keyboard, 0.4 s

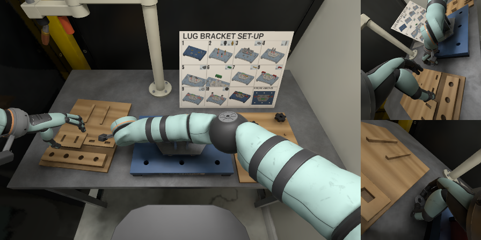R -198 587 340, -18 98 0, -1 0 100, 12, tips 14 21 90, 15 54 91, 5 37 62. L -315 419 229, 1 100 0, -64 0 -77, 60, tips 13 -3 104, 20 -75 105, 5 -76 105. Base. Head 0 50. Camera 584, 0 83 56, 100 0 0

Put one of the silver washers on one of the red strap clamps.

R> d1 r1 x12 thumb 0 2 -1 index 1 -3 -1 middle 0 0 -4
